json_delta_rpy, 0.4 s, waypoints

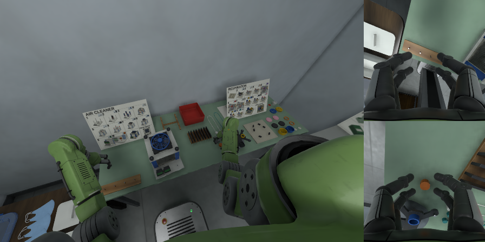R 444 -431 43, 0 0 -100, 94 35 0, 40, tips 18 -28 147, 18 28 147, -18 28 147, -18 -28 147. L 437 322 210, 0 0 -100, 37 -93 0, 51, tips 18 33 147, 18 -33 147, -18 -33 147, -18 33 146. Base. Head -17 52. Camera 105 -23 888, 59 -19 -79, -30 -95 0

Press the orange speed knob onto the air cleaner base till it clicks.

{"right": {"position": {"x": 1.0, "y": 0.8, "z": -23.9}, "rotation": {"roll": -0.1, "pitch": -0.1, "yaw": 0.0}, "thumb": {"thumb_x": 0.0, "thumb_y": -0.1, "thumb_z": 0.0}, "index": {"index_x": 0.0, "index_y": 0.1, "index_z": -0.1}, "middle": {"middle_x": 0.0, "middle_y": 0.1, "middle_z": -0.1}, "ring": {"ring_x": 0.0, "ring_y": -0.1, "ring_z": -0.1}}, "left": {"position": {"x": 0.1, "y": 0.0, "z": -0.1}, "thumb": {"thumb_x": 0.0, "thumb_y": -0.2, "thumb_z": 0.1}, "index": {"index_x": 0.0, "index_y": 0.1, "index_z": 0.1}, "middle": {"middle_x": 0.0, "middle_y": -0.5, "middle_z": 0.1}, "ring": {"ring_x": 0.0, "ring_y": 0.4, "ring_z": 0.1}}, "base": {"forward": 0.1, "left": 0.0, "turn_left": 0.0}}
